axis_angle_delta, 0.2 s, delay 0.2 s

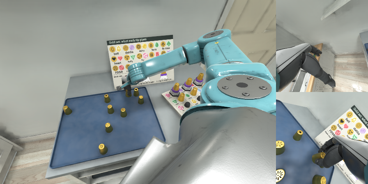R 454 -416 900, 0 0 -100, 88 -47 0, 23, tips 15 27 125, 21 64 125, 4 65 126. L 521 226 1426, 0 0 -100, -100 0 0, 96, tips 15 12 123, 21 -106 124, 4 -106 125. Base. Head -52 46. Camera 105 -63 1404, 43 -55 -72, -79 -62 0

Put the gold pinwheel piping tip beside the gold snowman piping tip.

right position: -5.8 -5.4 3.4; rotation: -0.01 -0.01 -1.00 9.6; gripper: 0.8; thumb: 0.1 1.0 -0.2; index: 0.0 -0.5 -0.1; middle: 0.0 -0.5 -0.2
left position: 0.0 0.0 0.0
base: 0.0 0.0 0.0
